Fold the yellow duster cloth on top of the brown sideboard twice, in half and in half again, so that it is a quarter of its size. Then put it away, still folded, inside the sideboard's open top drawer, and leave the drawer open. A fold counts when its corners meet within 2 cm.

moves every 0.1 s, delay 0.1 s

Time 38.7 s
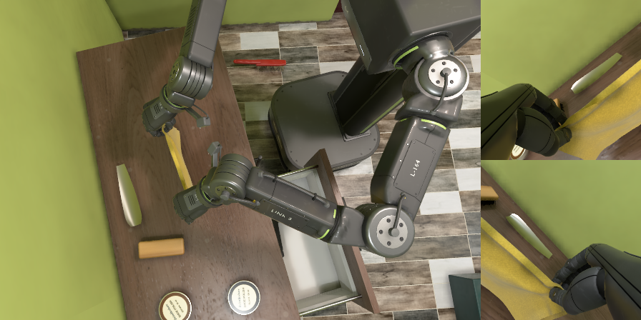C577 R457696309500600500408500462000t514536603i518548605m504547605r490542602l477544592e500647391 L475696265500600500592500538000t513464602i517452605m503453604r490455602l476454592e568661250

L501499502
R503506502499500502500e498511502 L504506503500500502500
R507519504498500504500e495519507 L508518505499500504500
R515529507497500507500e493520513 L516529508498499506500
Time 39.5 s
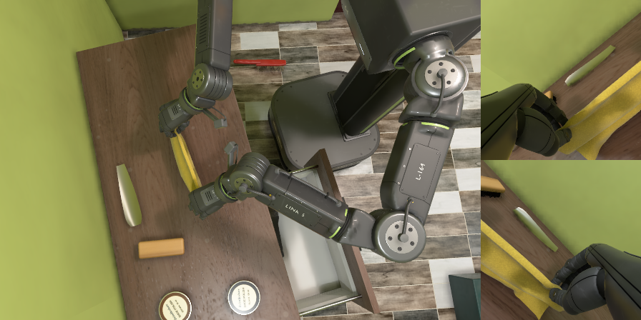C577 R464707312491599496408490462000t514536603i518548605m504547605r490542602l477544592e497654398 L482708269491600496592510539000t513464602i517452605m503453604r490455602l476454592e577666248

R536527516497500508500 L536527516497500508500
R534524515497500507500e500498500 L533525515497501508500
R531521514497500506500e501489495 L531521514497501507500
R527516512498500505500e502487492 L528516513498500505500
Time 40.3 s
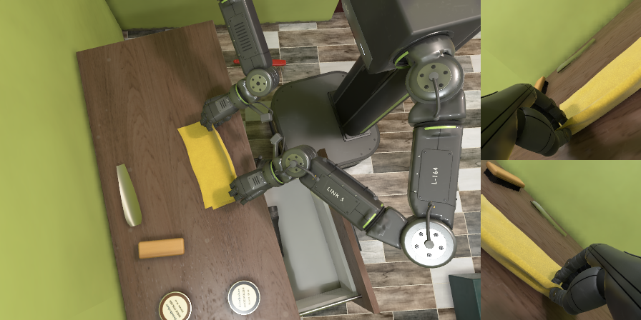C577 R485722320475596489411472463000t514536602i518548605m504547605r490542602l477544592e497653399 L503722278475596490589527537000t513464602i517452605m503453604r490455602l476454592e594670246

hold
L501499501
hold
Rt500507497i499493497m500498498r500502500l500501500 Lt500495498i500505498m500501499r500499500l500499500
Rt499498500i499500499m500503500r500508500l499507500 Lt500503501i500499500m500496501r500494500l500494501
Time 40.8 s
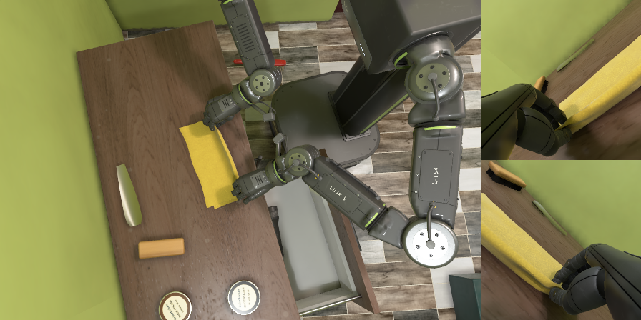C577 R486723321474596489411472463000t514536602i518548605m504547605r490542602l477544592e497652399 L504723278474596490589528537000t513464602i517452605m503453604r490455602l476454592e595670246

Rt499488502i499508500m500509500r500514501l499511500 Lt499513502i500492500m500491501r500488500l500489500
Rt499484502i500510500m500511500r500514500l500511500 Lt499516503i500490501m500490501r500491500
Rl500508500 Lr500492500l501493500
Rl501507500 Lr500495500l500495500
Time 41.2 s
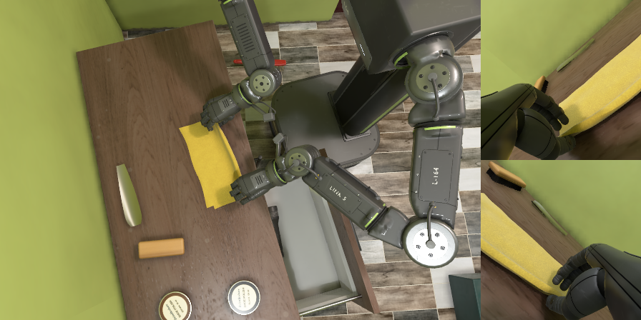C577 R486723321474596489411472463022t513523604i518557605m504558605r490557602l476556592e497652399 L504723278475596490589527537023t512478605i517443605m503443605r490444602l477443592e595670246

hold
Ll500498500
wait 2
R503494503t500494500i500506500m500505500r500506500l500506500e501493498 L503494502500500499500t500504500i500496500m500496500r500496500l500496500
R507485505501500498500t500490500i500510500m500509500r500510500l500509500e502479499 L508485502500500498500t500510500i500490500m500490500r500491500l500492500
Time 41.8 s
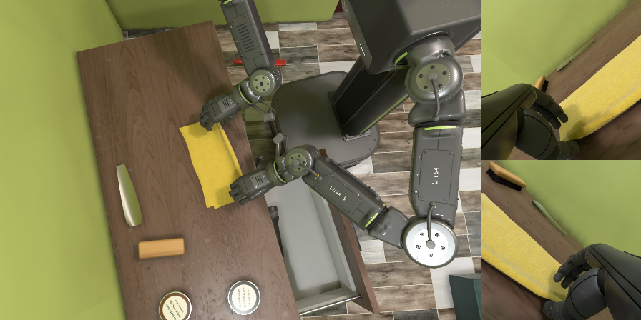C577 R486723321474596489411472463026t513520604i518558605m504559605r490559602l477561592e497652399 L504723278475596490589527537026t512480605i517442605m503442605r490441602l477439592e595670246

R509476508502500496500e502469503 L512476502501500496500l500492500
R509471511503500494500 L513472501502500495500l500494500
R503467519503499493500 L510471498503503493500
R495465530504498491500 L506471493503507491500
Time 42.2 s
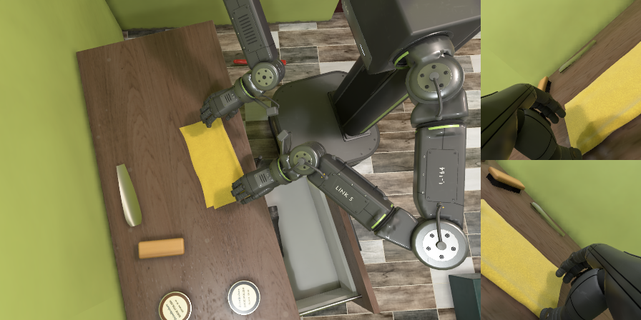C577 R489715324479597491410477463044t513511604i518568605m503568605r490568602l477570592e497641402 L508715278479597491590522537045t512489605i517432605m503432605r490432602l477430592e598665245

R489466540504498490500 L503474491503512491500
R486471544504497491500 L501478491502516492500
R485478544503497493500 L500484491502518493500
R485483543503497494500 L499487491501519494500
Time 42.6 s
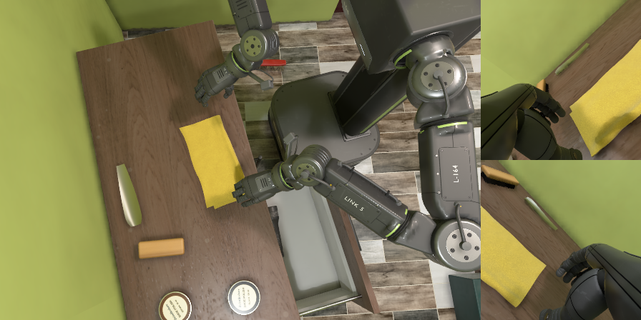C577 R486705335489599495409488460045t513510604i518568605m503568605r490569602l477570592e496634415 L509707275488599496596512527046t512490605i517432605m503432605r490432602l477429592e602661244

R484487542503497495500e503498550 L498490491501519496500
R484489542502497496500e506499547 L497492492500519497500
R484491542502497497500e508500546 L497493493500519497500
R484493541502497498500e510499543 L497494493500519497500
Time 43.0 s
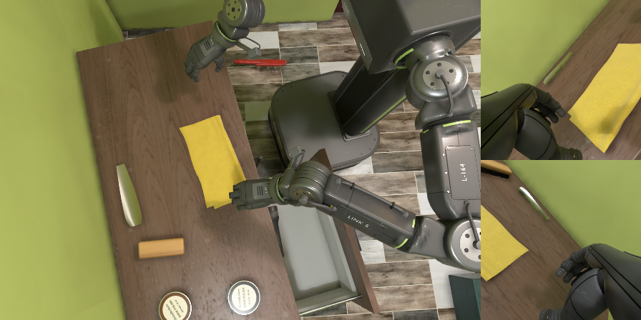C577 R480700352496600498411495455045t513510604i518568605m503568605r490569602l477570592e499631437 L508704272494600500600506500046t512490605i517432605m503432605r490432602l477429592e604658244

R484493540501497498500e512500541 L497495493500519498500
R484495540501497498500 L496496492499520498500
R484495540501497498500 L495497492499520498500
R483496540501497499500 L495497493499520499500
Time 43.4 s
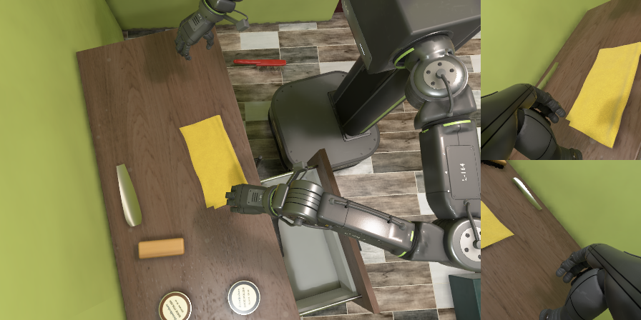C577 R475698364498600499412498452045t513510604i518568605m503568605r490569602l477570592e502631449 L507702269497600501598503480046t512490605i517432605m503432605r490432602l477429592e603658244

R482497539501497499500 L495497493499519499500
R482498539501497499500 L495498493499519499500
R482498539501497499500 L494498492499519499500
R482499539500497500500 L494499492500520499500
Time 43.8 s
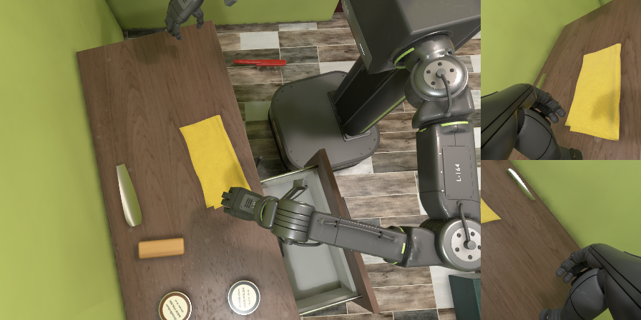C577 R468697378500600500414499449045t513510604i518568605m503568605r490569602l477570592e508633462 L505701266499600500590501457046t512490605i517432605m503432605r490432602l477429592e599659244

R485499532500497500500 L495499494500516500500
R492499519e508501511 L497499497500510500500
hold
hold
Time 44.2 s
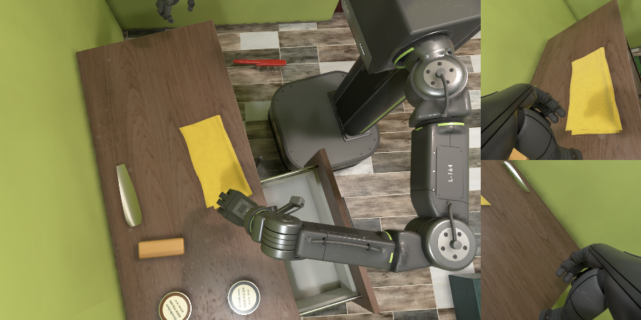C577 R463696389500600500416500446045t513510604i518568605m503568605r490569602l477570592e513636470 L503701264500600501580501439046t512490605i517432605m503432605r490432602l477429592e594661244

hold
hold
hold
hold
L502499500
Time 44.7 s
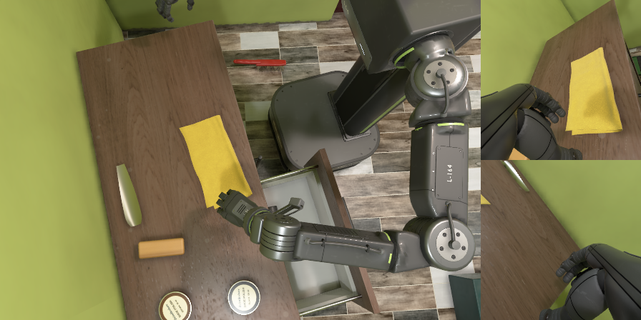C577 R462696390500600500416500446045t513510604i518568605m503568605r490569602l477570592e513636470 L503701264500600500579500439046t512490605i517432605m503432605r490432602l477429592e594661244

hold
hold
hold
L496500501498493501500t500495500i500503500m500503500r500503500l500501500
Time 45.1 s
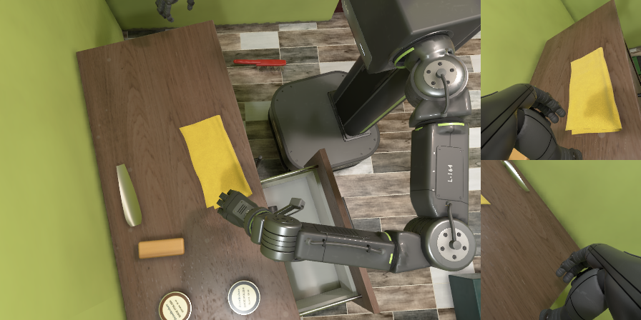C577 R462696390500600500416500446045t513510604i518568605m503568605r490569602l477570592e513635470 L503701263500600500579500439046t512490605i517432605m503432605r490432602l477429592e594661244

L491502502497487501500i500505500m500505500r500505500l500504500
L487503503497483501500t500498500i501500500m500501500r500504500l500505500e495497500
L487505504497482501500t501493499i500503500m500502500
L487507504497481501500t500499500i500502500m500502500l500500499
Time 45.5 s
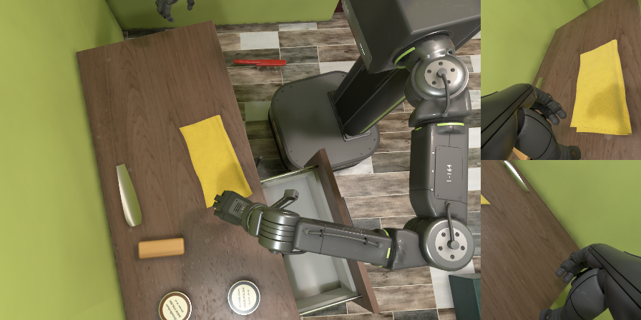C577 R462696390500600500416500446045t513510604i518568605m503568605r490569602l477570592e513635470 L500702264499600498587499451039t512486605i518434605m503435605r490436602l477434592e593661244

L487510503497481501500t500495499i500504500l500501500
L487512503497481501500t500502500i500501500
L488514503496482500500
L488516503496482500500
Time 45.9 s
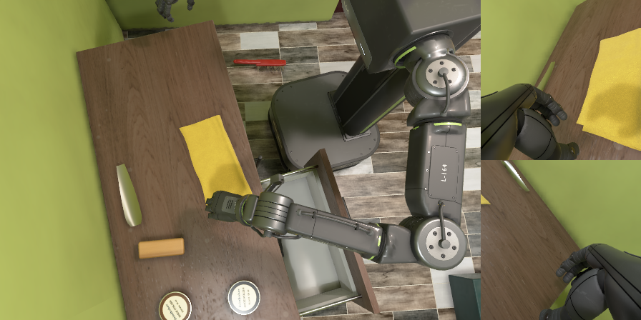C577 R462696390500600500416500446045t513510604i518568605m503568605r490569602l477570592e513635470 L494707265500600493597498476034t513483604i518437605m503437605r490436602l476435592e589662245

L488519504496482500500
L488521503497481500500
L489523503497482500500
L490523503497484500500
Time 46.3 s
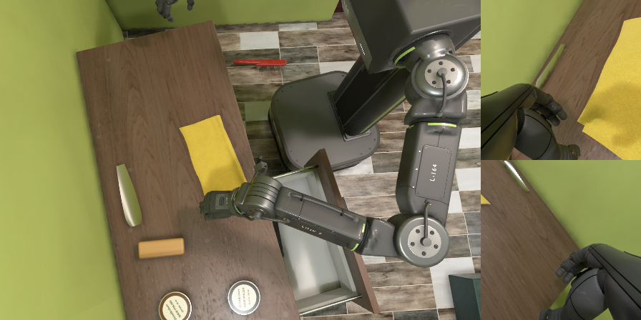C577 R462696390500600500416500446045t513510604i518568605m503568605r490569602l477570592e513635470 L490713265503599490600497496035t513484604i517437605m503437605r490436602l476435592e585664246

L492523502496486500500
L494522502496489499500
L496520502497491499500
L498513502
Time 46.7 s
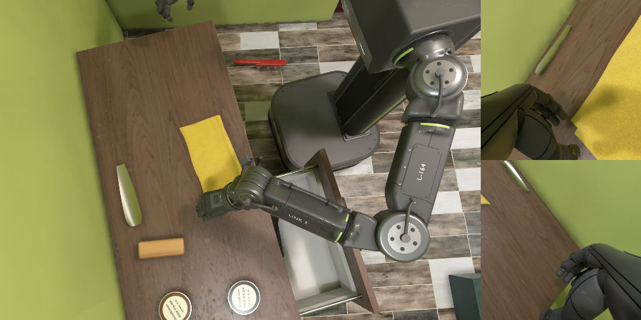C577 R462696390500600500416500446045t513510604i518568605m503568605r490569602l477570592e513635470 L487723266506599486599496514035t513484604i517437605m503437605r490436602l476435592e578669248

L500506501
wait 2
R501499500
L501502500
L501504500
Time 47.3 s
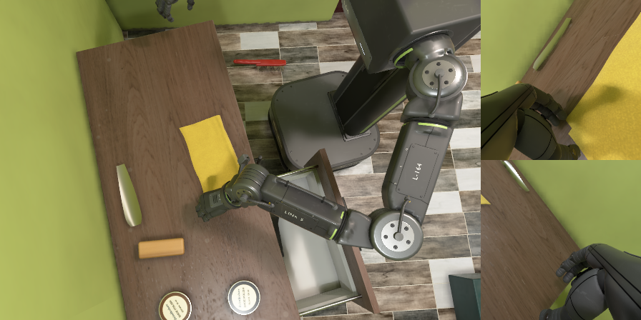C577 R462696390500600500416500446045t513510604i518568605m503568605r490569602l477570592e513635470 L487724266506599486599496516035t513484604i517437605m503437605r490436602l476435592e577670249

hold
L502502501
L502502500
hold
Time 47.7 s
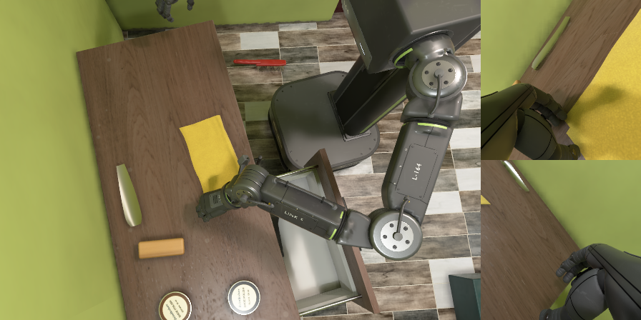C577 R462696390500600500416500446045t513510604i518568605m503568605r490569602l477570592e513635470 L487726266506599486599496516035t513484604i517437605m503437605r490436602l476435592e577670249

L502501500
L504501500
L505501500
L506501499
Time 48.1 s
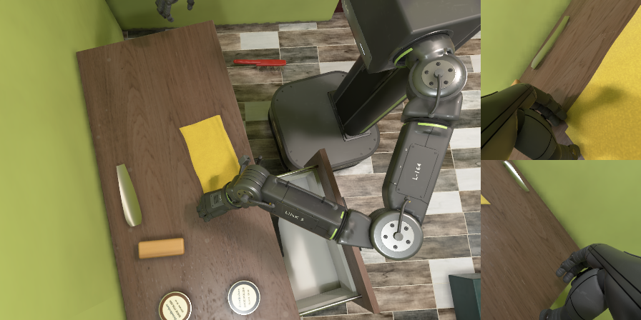C577 R462696390500600500416500446045t513510604i518568605m503568605r490569602l477570592e513635470 L487726266506599486599496516035t513484604i517437605m503437605r490436602l476435592e578670248

L506501499
L506501499
hold
L503501500
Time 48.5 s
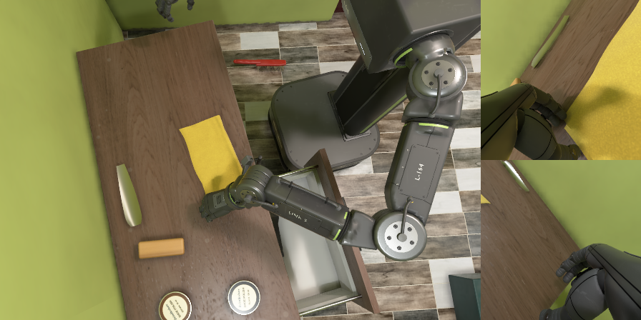C577 R462696390500600500416500446045t513510604i518568605m503568605r490569602l477570592e513635470 L489726266506599486599496516035t513484604i517436605m503437605r490436602l476435592e579670248

hold
Li501502500
hold
L502501500
L503501500i500502499
L505501500
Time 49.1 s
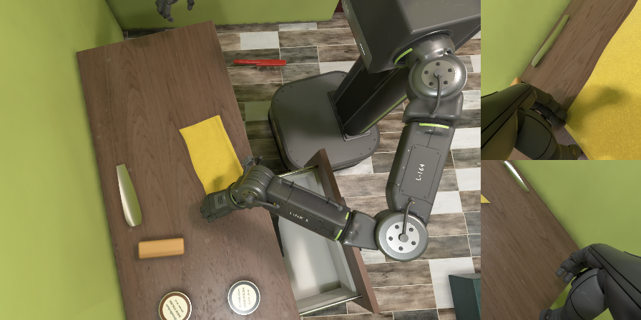C577 R462696390500600500416500446045t513510604i518568605m503568605r490569602l477570592e513635470 L490726266506599486599496516035t513484604i518437605m503437605r490436602l476435592e580670248

L506500500
L506500500i500501500
hold
Li500500501
